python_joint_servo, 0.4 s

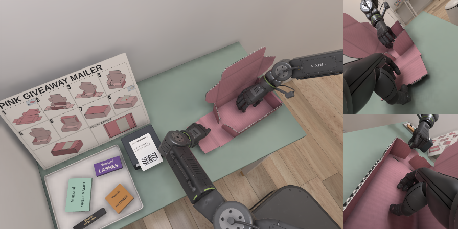R joints 82 13 -124 57 -31 33 112, 571 -9 795, -5 2 -100, 22 98 1, 39, tips 12 12 104, 18 63 105, 3 65 104, -10 69 102, -23 70 92. L joints 58 35 -71 44 122 -68 -95, 577 229 797, 2 -17 -99, -9 98 -17, 16, tips 14 -19 91, 14 -58 92, 5 -37 62, -8 -34 56, -18 -33 50. Torso joints 729. Base. Camera 372 501 1738, 34 -24 -91, -58 -81 0
right.servo_j([1.425, 0.220, -2.168, 0.988, -0.539, 0.580, 1.957])
right.gripper.move(0.039)
right.move_thumb(0.012, 0.012, 0.104)
right.move_index(0.018, 0.063, 0.105)
right.move_middle(0.003, 0.065, 0.104)
right.move_ring(-0.010, 0.069, 0.102)
right.move_little(-0.023, 0.070, 0.092)
left.servo_j([1.018, 0.614, -1.247, 0.775, 2.133, -1.185, -1.663])
left.gripper.move(0.016)
left.move_thumb(0.014, -0.019, 0.091)
left.move_index(0.014, -0.058, 0.092)
left.move_middle(0.005, -0.037, 0.062)
left.move_ring(-0.008, -0.034, 0.056)
left.move_little(-0.018, -0.033, 0.050)
torso.move(0.729)
base.move(0.000, 0.000, 0.000)

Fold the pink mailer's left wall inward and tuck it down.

right.servo_j([1.406, 0.220, -2.154, 0.975, -0.535, 0.582, 1.936])
right.gripper.move(0.042)
right.move_thumb(0.012, 0.014, 0.104)
right.move_index(0.018, 0.067, 0.105)
right.move_middle(0.003, 0.067, 0.105)
left.servo_j([1.028, 0.638, -1.247, 0.835, 2.127, -1.176, -1.620])
left.gripper.move(0.000)
left.move_thumb(0.015, -0.026, 0.088)
left.move_middle(0.005, -0.037, 0.063)
left.move_ring(-0.008, -0.034, 0.055)
left.move_little(-0.018, -0.033, 0.051)
